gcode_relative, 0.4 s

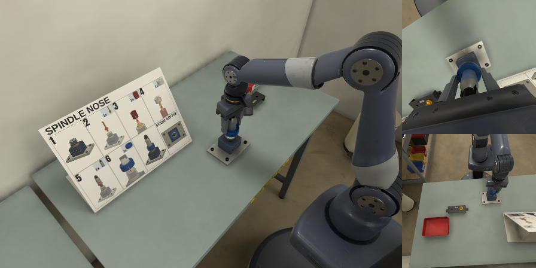R 509 99 120, 0 0 -100, 2 100 0, 54. Base. Camera 66 616 800, 52 -44 -73, -65 -76 0

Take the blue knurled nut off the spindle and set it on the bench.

G91 G1 X-1.4 Y0.1 Z30.8 A0.0 B0.0 C0.0 S40.8
